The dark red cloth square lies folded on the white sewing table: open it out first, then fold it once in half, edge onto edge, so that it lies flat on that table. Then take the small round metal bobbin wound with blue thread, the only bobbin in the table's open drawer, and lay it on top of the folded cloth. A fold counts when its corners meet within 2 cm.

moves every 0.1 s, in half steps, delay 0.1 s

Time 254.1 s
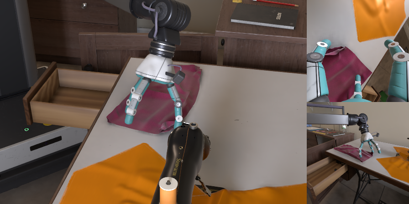C533 R494666487476588459403475505135t500424647i565538647m435537647e495612532

R506502504504496498500t500508500i496498500m504498500
R506502504t500500499i497498500m504498500
R505502502502498499500t500499500
R506504504502498499500t500501500
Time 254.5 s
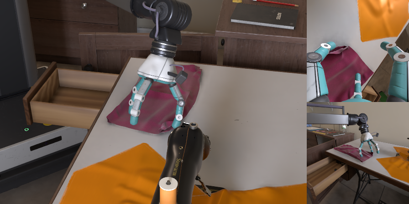C533 R496666488477589460403476503121t500432647i559534647m440535647e495612532

Rt500502501i496498501m504498501
Rt500508501i488493501m512493501
Rt500500499i500501500m500499500
Rt500499499i504502499m496502499
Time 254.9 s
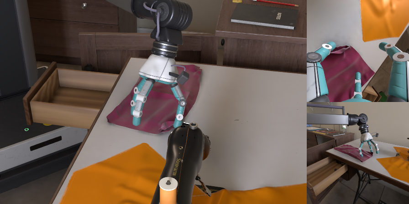C533 R496667488478589460403476501107t500435648i552530648m448530647e495612532

hold
R494500502
R488500507m499501500
R484500509
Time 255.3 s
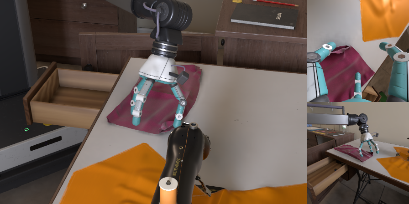C533 R496667489478589460403476501118t500433646i558533647m442533646e494612533

R486500508
R491500504
hold
hold
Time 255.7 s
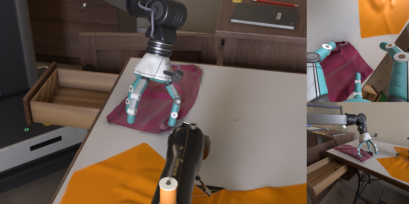C533 R493667490478589460403476501118t500433646i558533647m442534647e492612534

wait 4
R500502500
R500504500
R500506500
R500508500
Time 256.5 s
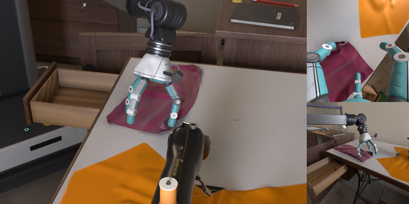C533 R493667490478589460403476502118t500433646i558533647m442534647e492613534

R500508500
R500508500
R500510500
R501502497e500498500
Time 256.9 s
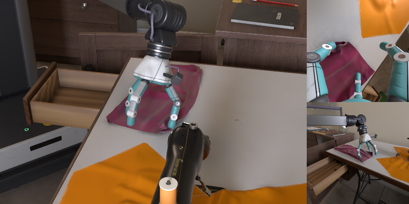C533 R493669490478589460403477502117t500433646i558533647m443535646e492615534

Rm498498501
Rt500499501
R499500498t500498501m498496501
Rm497497500
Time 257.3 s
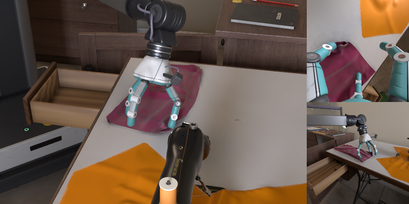C533 R493669490479589461403477502117t500434647i558533647m443535647e492614534

R499500498t500497500i502501500m496497500
R495500498497500503500t500492500i505503500m492499500
R491498499495500504500t500488499i507505500m487502500
R488498498t500487499i506504500m485504499
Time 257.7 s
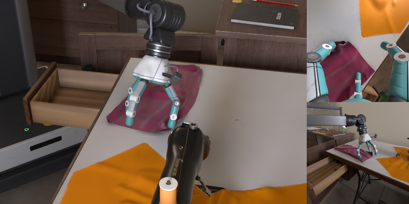C533 R492668491478589460403477502123t500429647i562536647m443533647e491614535

R490498497494498502500t500488498m483506498
Rt500491498m483505497
Rm483504496
Rt500498499m485502495
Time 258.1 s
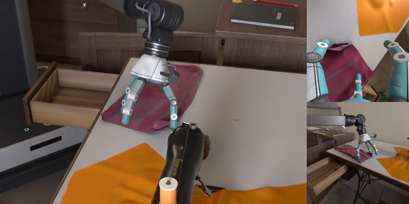C533 R491668491477588459403476502140t500419646i566538647m435540648e491614535

Rt500500499
Rt500505501i498498501m495498499
Rt500511503i493496502m506494503
Rt500515504i488493503m512491505
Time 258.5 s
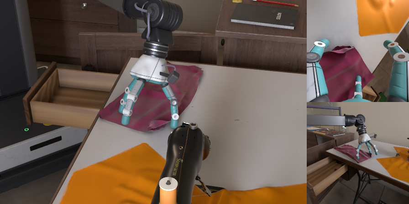C533 R491668491478588459403476501141t500419645i564537647m431543646e490614535

R499498498t500517504i486492503m515488505
R498488496e502488504
R498470494i496498500e503470501
R498454496t500501500i502501499m502496500e503458503
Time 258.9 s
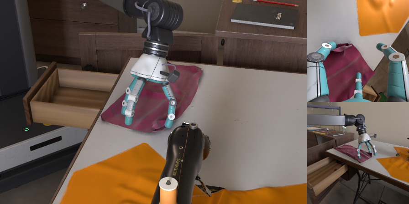C533 R491666490477588458403476502110t500435649i551529650m444533650e490611535

R499450503t500489498i515509496m490505496e503456503
R500504500500500500500e497492493
Rm492505497e499524498
Rt500497499
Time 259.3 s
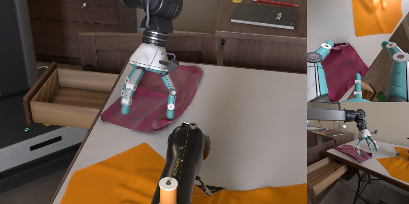C533 R491663490478588458403476502133t500425647i564537647m435537647e490609535

Ri502501500
hold
hold
R500492500e500492500
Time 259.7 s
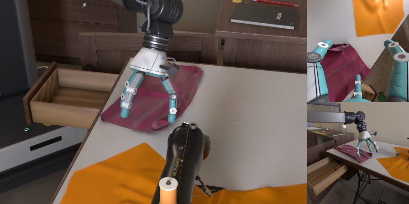C533 R491663490477588458403476502137t500424646i566538647m434538647e490609536

R500480500e500480500
R500468500e500468500
R500470500e500470500
R500482500e500482500
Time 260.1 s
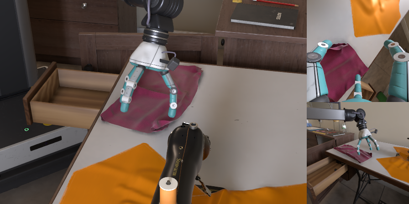C533 R491658490477588458403476502137t500424646i566538647m434538647e490604536

hold
hold
Rt500497501i495497500m498501501
Rt500489496i487492503m488507495
Rt500480490i483490504m484509492
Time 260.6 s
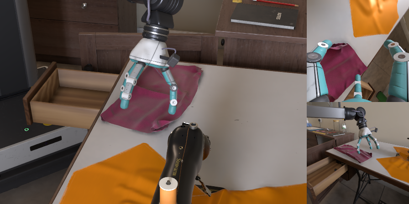C533 R491657490477588458403476502137t500421647i563537647m432539647e490603536

Rt500478487i483490502m484509491
Rt500483489i483490501m485509490
Rt500490493i483490500m486508490
Rt500493494i485492499m489507490
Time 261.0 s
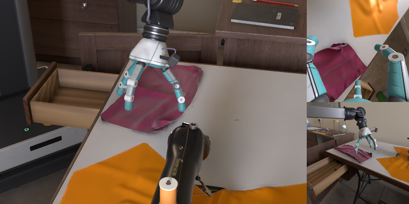C533 R491657490477588458403476502142t500397633i542524650m413550636e490603536

Rt500492494i486492499m492505492
Ri487493499
Ri488493499
Ri488493498
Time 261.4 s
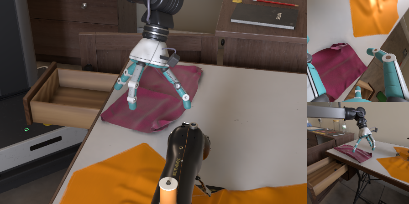C533 R491657490477588458403476502142t500389626i525515649m404556628e490603536

Ri490494498
R500502500502498499500
R506506498507486501500
R511510495512472504500
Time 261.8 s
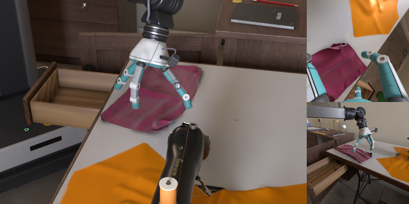C533 R491658490478588458403476501142t500388626i515509647m403556627e490603536

R515512494516464502500
R515512494516460502500
R515510494515460500500
R515510494515458500500
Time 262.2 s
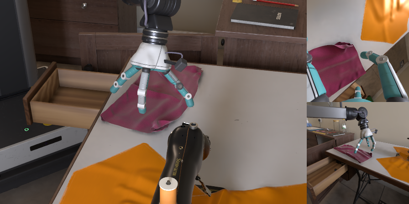C533 R495660489487592464407476471142t500388626i514508647m403556627e488603530

R515510494513458499500
R515508494513458499500
R515506494512458497500
R515506494512458497500
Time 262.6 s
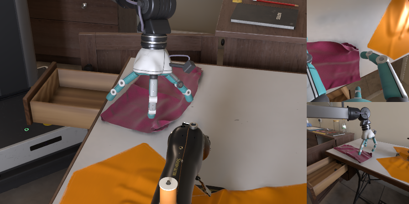C533 R498662488498596471421480441142t500388626i514508647m403556627e485603525

R515504494509456496500
R515504494507458495500
R513502495507462495500
R511500495505466496500
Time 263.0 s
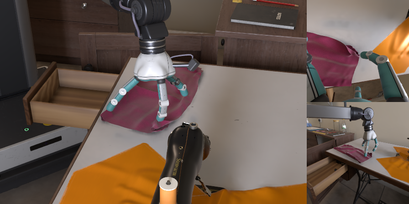C533 R502663487508597478443487419142t500388626i514508647m403556627e483603520

R506500498503480497500
hold
R501500502500498500500
hold
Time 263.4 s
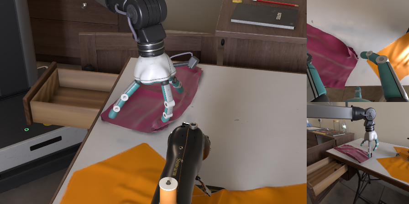C533 R503663487513597482454489412142t500388626i514508647m403556627e482603519

hold
hold
R500510500e502510499
R500524500e502524499
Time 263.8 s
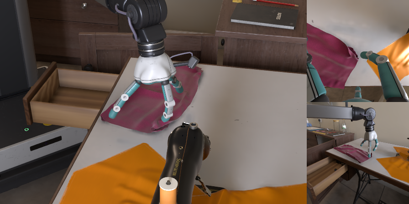C533 R503664487513597481454489412142t500388626i514508647m403556627e482604519

R502534499e502534499
R500532500e500532500
R500520500e500520500
hold
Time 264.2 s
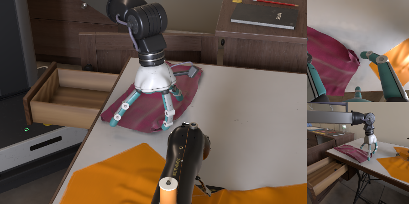C533 R503670487513597481454489412142t500388626i514508647m403556627e482610519

hold
R494500507503500501500
R490502513506500504500
R489502515
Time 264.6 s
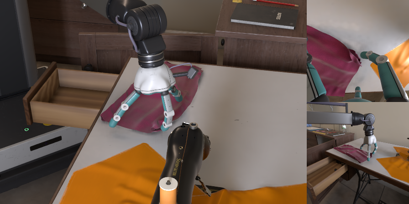C533 R502671488511598484454490412142t500388626i514508647m403556627e482610519

R489502515503500503500
R487500516
R488500513
R493500509
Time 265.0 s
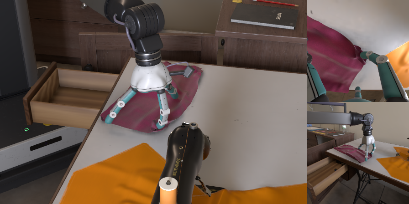C533 R500671491510598485455491411142t500388626i514508647m403556627e480610521

hold
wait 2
R500502500
R500506500
R500510500
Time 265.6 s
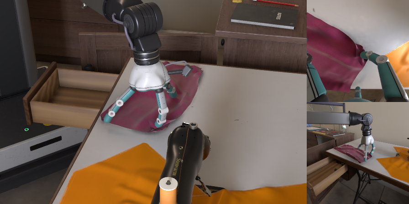C533 R499671492510598485455491411142t500388626i514508647m403556627e480611522

hold
hold
hold
hold
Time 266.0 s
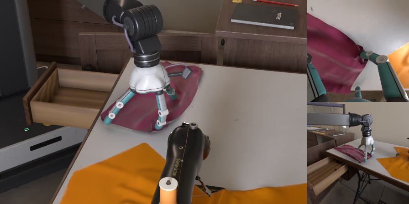C533 R499672492510598485455491411142t500388626i514508647m403556627e480612522

R504500494
R508500488
R509500485
R508500488
R506500493
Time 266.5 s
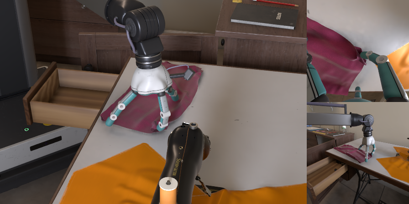C533 R501672490510598485455491411142t500388626i514508647m403556627e482612519

hold
hold
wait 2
R500502500
hold
